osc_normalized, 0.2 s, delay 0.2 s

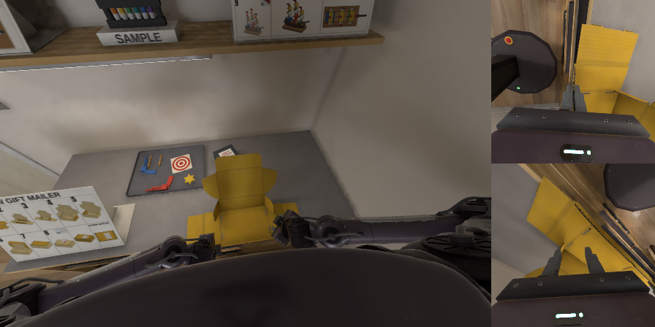R 290 -169 912, 41 5 -91, -67 70 -26, 45. L 247 106 856, 23 0 -97, 97 -1 23, 2. Base. Head -9 54. Camera 125 -11 1587, 57 -9 -81, -15 -99 0

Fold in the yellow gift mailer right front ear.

[-0.053, -0.019, -0.015, -0.068, 0.033, 0.158, 0.27, 0.000, 0.000, 0.000, 0.000, 0.000, 0.000, 1.00, 0.000, 0.000, 0.000, 0.000, 0.000]
